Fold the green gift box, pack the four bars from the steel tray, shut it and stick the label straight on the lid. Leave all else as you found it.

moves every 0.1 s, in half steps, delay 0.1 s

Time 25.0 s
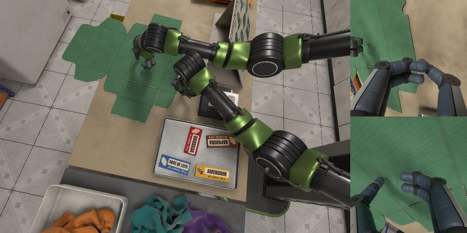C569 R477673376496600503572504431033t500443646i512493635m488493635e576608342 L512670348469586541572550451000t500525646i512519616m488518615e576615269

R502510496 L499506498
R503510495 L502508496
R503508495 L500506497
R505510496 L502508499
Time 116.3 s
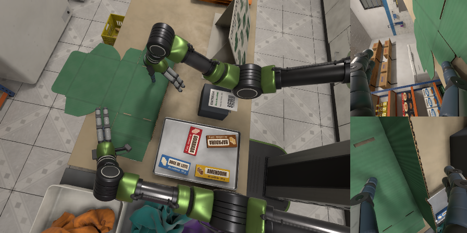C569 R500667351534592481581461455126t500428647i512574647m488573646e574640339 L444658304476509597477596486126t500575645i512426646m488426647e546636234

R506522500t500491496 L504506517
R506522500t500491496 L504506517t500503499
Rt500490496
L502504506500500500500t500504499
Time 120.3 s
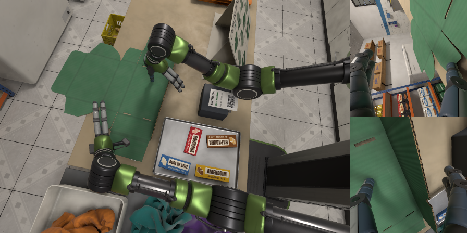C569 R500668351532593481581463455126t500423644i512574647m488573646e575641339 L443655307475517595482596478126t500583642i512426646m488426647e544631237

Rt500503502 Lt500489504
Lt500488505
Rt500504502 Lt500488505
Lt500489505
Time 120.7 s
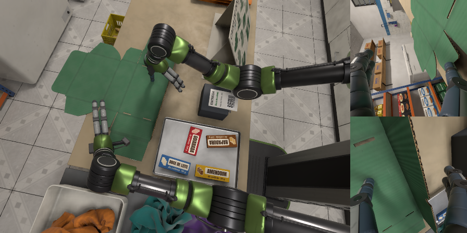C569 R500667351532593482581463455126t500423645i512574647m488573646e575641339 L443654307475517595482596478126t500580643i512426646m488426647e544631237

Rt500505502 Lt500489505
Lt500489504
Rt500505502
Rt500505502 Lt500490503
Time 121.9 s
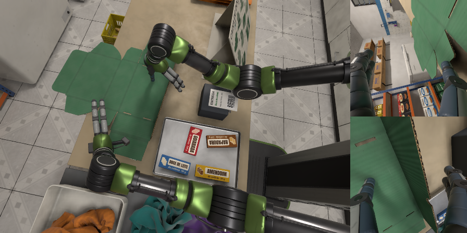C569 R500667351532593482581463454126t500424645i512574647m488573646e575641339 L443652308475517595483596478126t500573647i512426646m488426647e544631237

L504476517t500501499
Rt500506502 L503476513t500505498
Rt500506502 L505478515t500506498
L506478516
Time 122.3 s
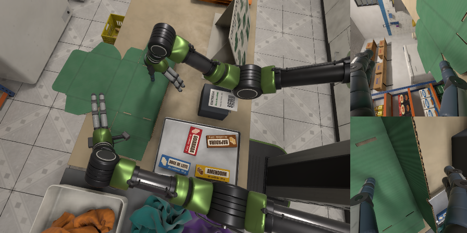C569 R500667351532593482581463455126t500425646i512574647m488573646e575641339 L444648311476516596483597480126t500572646i512426646m488426647e543630239

L506482516
L506484516
L505490512
hold
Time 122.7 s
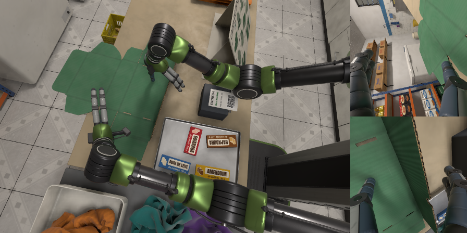C569 R500667351532593482581463455126t500425645i512574647m488573646e575641339 L444645314476515596483597480126t500575646i512426646m488426647e543629240

hold
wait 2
L501506502487500506500
L501514502472502511500
L501516504464502513500
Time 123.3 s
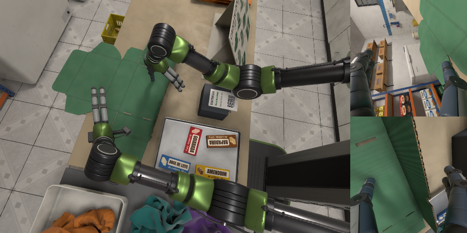C569 R500667351532593482581463455126t500425645i512574647m488573646e575641339 L445645315476517595483596478126t500575646i512426646m488426647e544629241

L500518506461502513500
Rt500506503 L501518507459502514500
L502522506461502516500
L504526505461502516500
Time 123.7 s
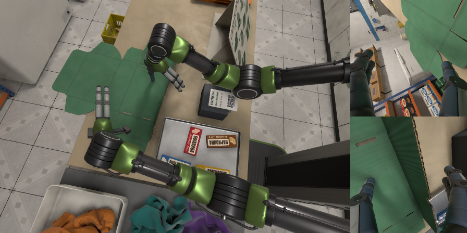C569 R500667351532593482581463455126t500425645i512574647m488573646e575641339 L445649315475537589474587457126t500575646i512426646m488426647e544627245

L506528500461500516500
L503528500459500514500
L503532500459500514500
L502534506459502514500
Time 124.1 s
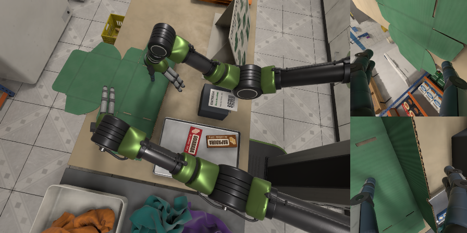C569 R500667351532593482581463455126t500425646i512574647m488573646e575641339 L445654315471555578466571438126t500575646i512426646m488426647e545627250

Rt500507502 L502538509459500511500
L500540513459500511500
L500540513461500510500
L501542510461500510500
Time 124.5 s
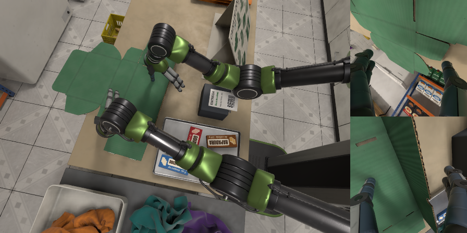C569 R500667351532593482581463455126t500425645i512574647m488573646e575641339 L445661316467571563461550423126t500575646i512426646m488426647e547624256

Rt500506502 L502538509463498509500
L502534506474498507500
L504526505
L503518500496500501500
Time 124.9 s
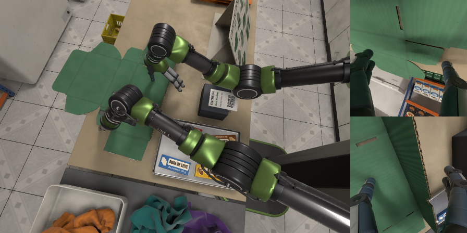C569 R500668352532593482581463455126t500425645i512574647m488573646e575641339 L445669318463581546459530414126t500575646i512426646m488426647e547616263

hold
Rt500506503
hold
hold
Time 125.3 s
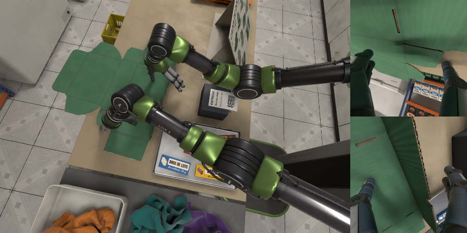C569 R500668351532593481581463455126t500425645i512574647m488573646e575641339 L445670318462582544459527413126t500575646i512426646m488426647e547614264

L504508499
Rt500507503 L504510502
L504510505
L504510507
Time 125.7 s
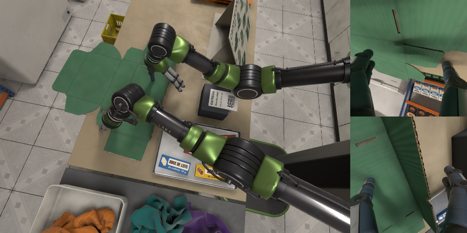C569 R500667351532593481581463455126t500424645i512574647m488573646e575641339 L445670318462582543459527413126t500576645i512426646m488426647e547614264

L505510509
L506510510t500497501
hold
Lt500494502
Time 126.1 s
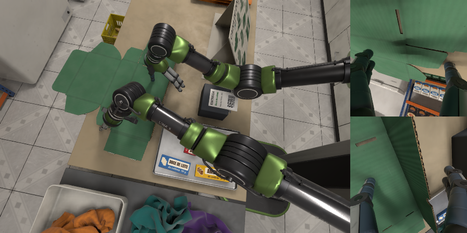C569 R500667351532593482581463455126t500425646i512574647m488573646e575641339 L445671320461582543459526413126t500580643i512426646m488426647e546610266

Lt500492503
hold
Lt500491504
hold
L507506505t500491504
L507504508507500496500
L504498505520500493500t500492503
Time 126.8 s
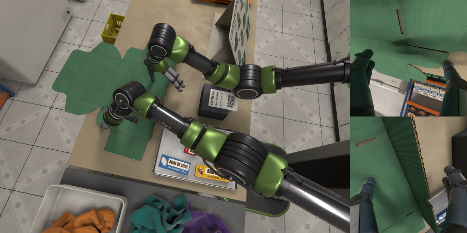C569 R500667351532593482581463455126t500425646i512574647m488573646e575641339 L445671320461582542459526413126t500576645i512426646m488426647e546609266

L503488497533500490500
L501482489543502489500
L504480486548502488500t500493503
Rt500507502 L501478483549502487500t500496502
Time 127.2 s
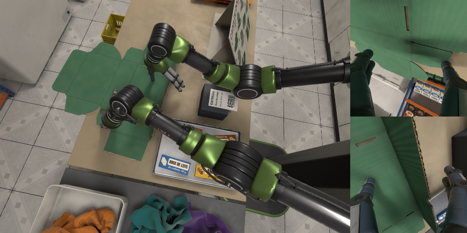C569 R500667351532593482581463455126t500425646i512574647m488573646e575641339 L445668320464576554460539417126t500573646i512426646m488426647e547619262

L498476483549502487500
L497476481549502487500t500498501
L496476480548502488500
Rt500507503 L496476480548502488500t500497501
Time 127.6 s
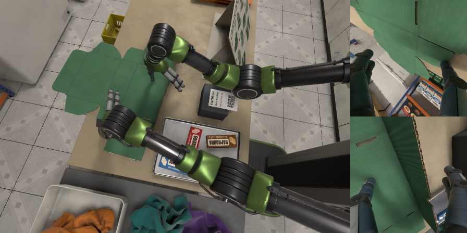C569 R500668351532593482581463455126t500425645i512574647m488573646e575641339 L445664317469561573464563432126t500574646i512426646m488426647e547627253

L496476480546502489500
L497478479546500489500
Rt500507503 L496482477546500489500t500495502
L494484478546502489500
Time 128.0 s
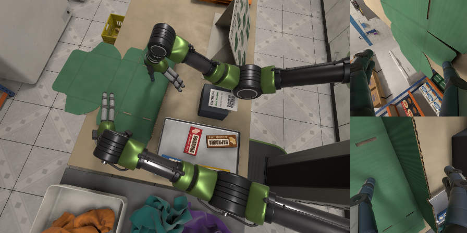C569 R500668351532593482581463455126t500425645i512574647m488573646e575641339 L444659313473541587469582452126t500576645i512426646m488426647e546631245

L493488480545502488500
L494492484543502489500t500493503
L496494490539502490500
L502496499526502493500
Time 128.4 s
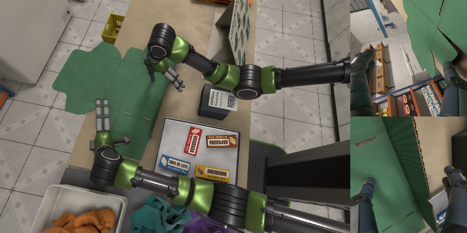C569 R500667351532593482581463455126t500425646i512574647m488573646e575641339 L442656309475519595475593475126t500577645i512426646m488426647e544632238

L504498505t500492503
hold
Rt500506503 Lt500492503
Lt500492503
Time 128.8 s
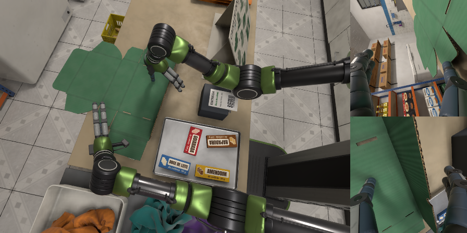C569 R500667351532593482581463454126t500426646i512574647m488573646e575641339 L442655307475510596476596483126t500576645i512426646m488426647e544632236

hold
R509524495t500505502
R509528495
R509532495
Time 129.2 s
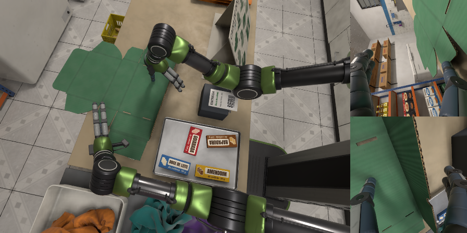C569 R500667351532593482581463454126t500426646i512574647m488573646e575641339 L442655307475511596476596483126t500575645i512426646m488426647e544632236

R509534495
R509536495
Rt500504501
hold
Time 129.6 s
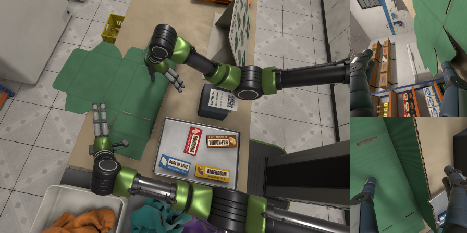C569 R500668351530594482582465454126t500426646i512574647m488573646e576642338 L442655307475510596476596484126t500575645i512426646m488426647e544632236

Rt500503501
Lt500493503
Rt500502501
L504504517
Rt500502501 L506502522
L508494525506502498500
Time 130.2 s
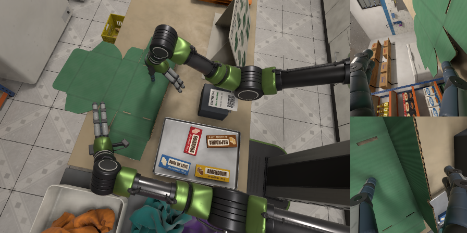C569 R500668351530594483582466454126t500426646i512574647m488573646e576642338 L442655307475510596476596483126t500575646i512426646m488426647e544632236

Rt500501501 L509486526
L511478528506502498500
L512474532t500491504
Rt500501500 L512474535t500490504
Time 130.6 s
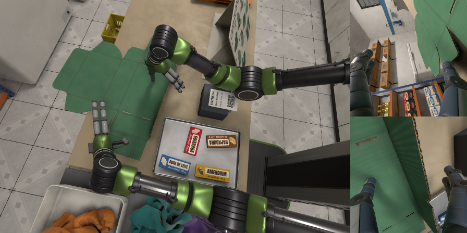C569 R500668351530594483581466453126t500426646i512574647m488573646e576642338 L442653308474511596475595483126t500577645i512426646m488426647e544632237

L511474538
L511478538
L512484535t500494502
L509496526t500499500
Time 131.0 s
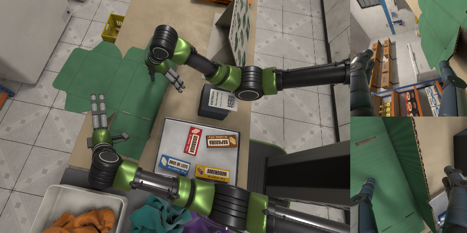C569 R500668351530594483581465453126t500425645i512574647m488573646e576642338 L443646312474511596475595483125t500568648i512426646m488426647e544631239

Lt500505498
Lt500509497
Rt500501501 Lt500512496
Lt500513495
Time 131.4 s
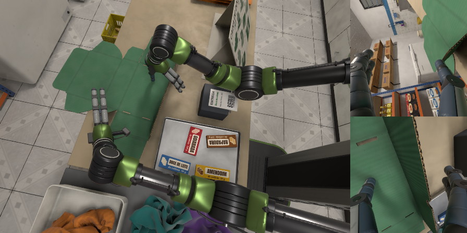C569 R500668351530594483582465454126t500425645i512574647m488573646e576642338 L444644314475509596475596485120t500563650i512426646m488426647e544631240

Lt500514494
L504512507t500514494
Lt500514494
Lt500512495
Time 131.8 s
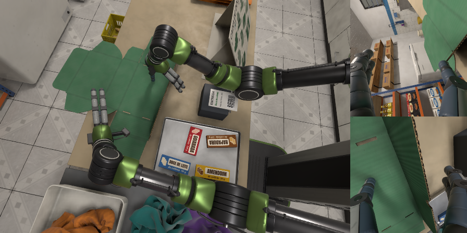C569 R500668351530594483582465454126t500425646i512574647m488573646e576642338 L443644314474509596475596485126t500571647i512426646m488426647e544631240

Lt500510496
hold
hold
Lt500501499
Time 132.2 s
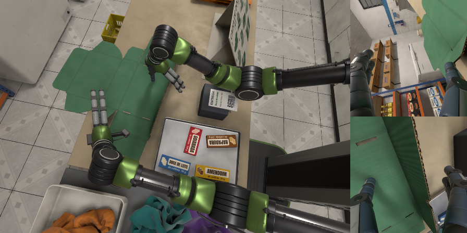C569 R500668351530594483581465453126t500425646i512574647m488573646e576642338 L443644313474509596474595484126t500581643i512426646m488426647e544631239

Lt500498501
R507532496 Lt500496502
R507530496 L502512506t500495503
R506528495t500501500 L495512491t500494503
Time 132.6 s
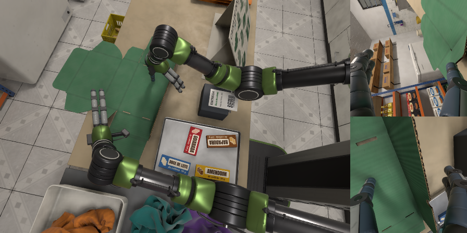C569 R500668351530594483581465453126t500425646i512574647m488573646e576642338 L443644313474510596474595483126t500582642i512426646m488426647e544631240

R506512495 L489516478t500495502
R506486492 L485518471505498496500t500496502
R503474479493494485500t500501501 L486518472t500497501
R496474459494492490500 L493516480t500499500
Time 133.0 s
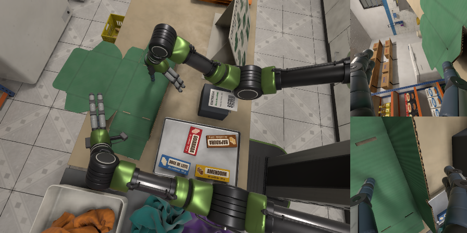C569 R500667351532593481581463454126t500424645i512574647m488573646e575641339 L441647310475509596476596485126t500576645i512426646m488426647e543630238

R493478443496490495500 L501512486501498502500
R488488437497490497500t500499500 L503516492t500501500
R485494437499490498500 L503518495500498503500
R483496438499492498500 L500520497
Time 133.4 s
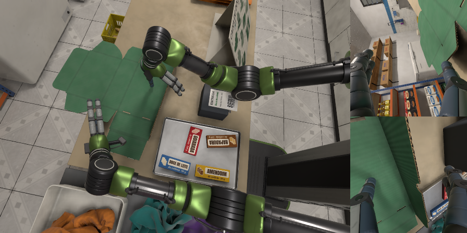C569 R499664342537591481581458460126t500425646i512574647m488573646e572638335 L440650307473508596476596485126t500575645i512426646m488426647e543631236

R488504450500494500500 L502524499500496503500
R495514470500496500500 L503532503501492504500
R502526487 L505534506502492506500
R503530497 L504522507501494504500
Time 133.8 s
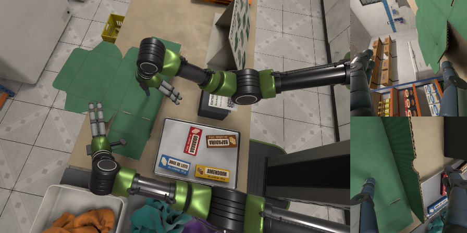C569 R496664333539591483583458463126t500424646i512574647m488573646e570636330 L439655307471508595475596485126t500575646i512426646m488426647e545633236

R503530500 L502510506500496503500
R504536499 L504504505500496503500
R504538499t500499499 L503504503
R504538499t500498498
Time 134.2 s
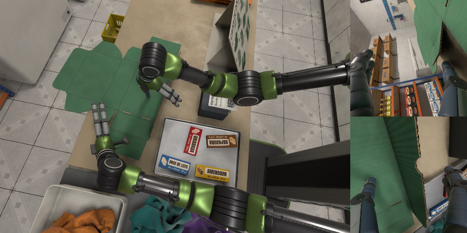C569 R496667333536592484584461463126t500427647i512574647m488573646e572638330 L440657308468507594473595484126t500575646i512426646m488426647e546636237

Rt500497498
Rt500495498
hold
Rt500492497
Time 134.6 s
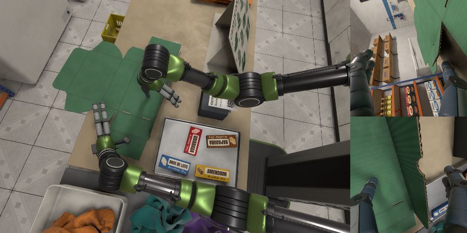C569 R495668333533593485585464462126t500430647i512574647m488573646e573639329 L440658308467506594473595484126t500575646i512426646m488426647e546636237

Rt500491497
Rt500491496
Rt500490496 L497502503
Rt500489495
hold
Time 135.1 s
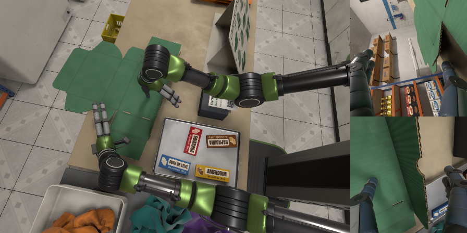C569 R496668333533593485585464462126t500429647i512574647m488573646e573640329 L440657308467506594473595484126t500575646i512426646m488426647e546636237

Rt500488495
Rt500488495
Rt500487494
Rt500487494 L498504504
Rt500486494 L499504517498498501500
L499506533498496504500
Rt500485493 L500508545497496505500
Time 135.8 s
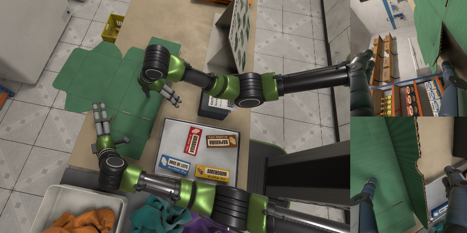C569 R496668333533593485585464462126t500428647i512574647m488573646e573640329 L440657309467506594473595484126t500575646i512426646m488426647e546635237

L501510550498494504500
Rt500485492 L501508550498494504500
Rt500484492 L503506550500492506500
Rt500484491 L503506550500492506500
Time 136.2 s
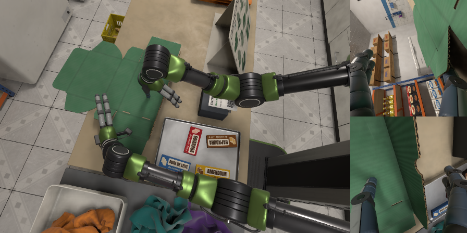C569 R496668333533593485585464462126t500427647i512574647m488573646e573640329 L440658317464506593470594482126t500575646i512426646m488426647e547635242

L505506549501492507500
Rt500488493 L506502532499500508500
L512494516498508513500
Rt500492495 L515488503497512515500t500499500
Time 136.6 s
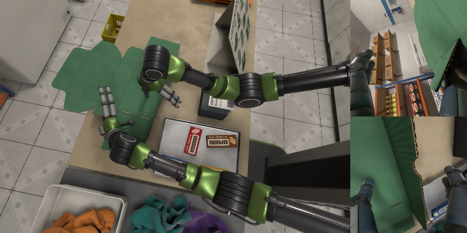C569 R496668333532593485585464462126t500420643i512574647m488573646e573640329 L441659325460505592467592481126t500576645i512426646m488426647e549636246

Rt500493496 L517486498496514517500
Rt500494497 L519488497497516518500t500496501
Rt500495498 L520488496496518520500
Rt500496498 L522490494494518521500t500495502
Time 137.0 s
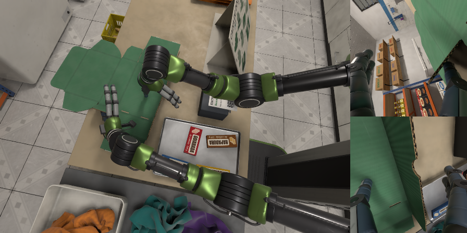C569 R496668333532593485585464462126t500420643i512574647m488573646e573640329 L444657325467503594456588482126t500578644i512426646m488426647e551639245

Rt500497498 L522492494494518521500t500495502
Rt500498499 L523494493494518521500t500495502
Rt500498500 L523494493496518522500t500496502
Rt500499500 L523494493496516520500
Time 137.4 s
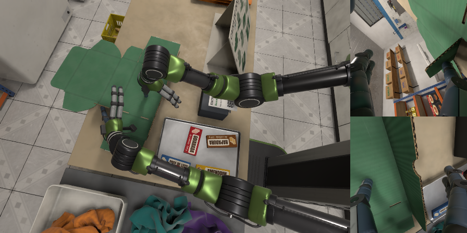C569 R495668333532593485585465462126t500421643i512574647m488573646e573640329 L449655324478503597443580484126t500575645i512426646m488426647e552641243

Rt500499500 L525496492496516520500
Rt500500501 L523496493494516518500
Rt500501500 L523498493494516518500
Rt500501500 L522500494496516517500
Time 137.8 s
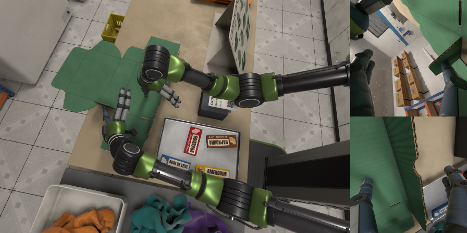C569 R495668333532594485586465462126t500421644i512574647m488573646e573640329 L453653322487504599432572488126t500574646i512426646m488426647e554644241

Rt500502500 L523500493496516517500t500499501
Rt500503501 L523502493496516520500
L525504492496514520500
Rt500503501 L526508491497514521500t500499500
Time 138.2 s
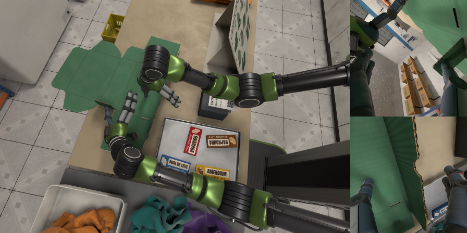C569 R495668333532594485586465462126t500422644i512574647m488573646e573640329 L458653320496506600423563493126t500574646i512426646m488426647e555646239

Rt500504502 L529508491497514521500
L531506489497514524500
Rt500505502 L528506489497512521500
Rt500505503 L518504493499508514500
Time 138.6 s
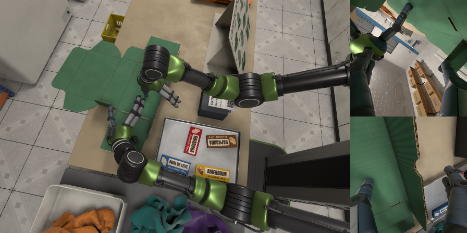C569 R495668333532594485586465462126t500422644i512574647m488573646e573640329 L463654319503509600415552498126t500574646i512426646m488426647e558650238

Rt500506503 Lt500501500
hold
Rt500507503
hold
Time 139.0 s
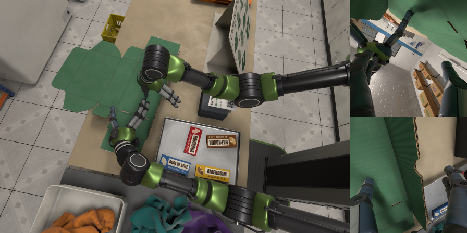C569 R495668333532594485586465462126t500423645i512574647m488573646e573640329 L465655317506510599411546501126t500575646i512426646m488426647e559652237

Rt500507503 L500500500499500498500t500496500i500505500m500504500
Rt500508503 L495500494496490493500t500488500i500512500m500512500
L488500486495480485500i500512500m500512500
L483502480494472481500t500490499i500511500m500511500
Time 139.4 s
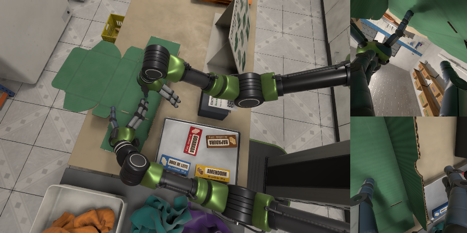C569 R495668333532594485586465462126t500423645i512574647m488573646e573640329 L465655317505510599412548499121t500570646i512432647m488432647e560652237

Rt500508503 L479502479494470481500t500490499i500511500m500511500
L479502479493470480500t500489500i500511500m500511500
Rt500509504 L479500479493470480500t500489500i500511500m500511500
L480500480494468478500t500488500i500511500m500511500
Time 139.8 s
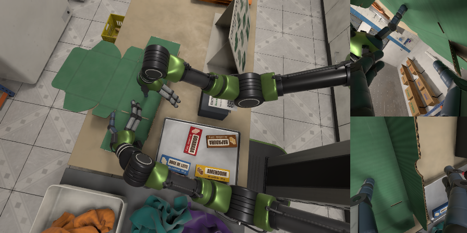C569 R495668333532594485586465462126t500423645i512574647m488573646e573640329 L461655313489514598420557482092t500556646i512447647m488447647e562654236

L480502480496468480500t500489500i500512500m500511500
Rt500510504 L480502480494468481500t500489500i500512500m500511500
L477502480493470480500t500488500i500512500m500512500
L473508487493470480500t500488500i500512500m500512500
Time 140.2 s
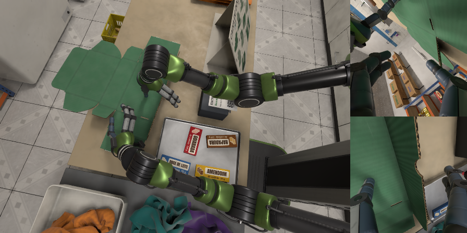C569 R495668333532594485586465462126t500423645i512574647m488573646e573640329 L457655309472520594433566466065t500542646i512461647m488460647e564655237

L468516496493470480500t500488500i500512500m500512500
Rt500511504 L467522502493470480500t500488500i500513500m500513500
L467522505493468480500t500490500i500508500m500509500
L467524502492468478500t500491497i500507498m500507498
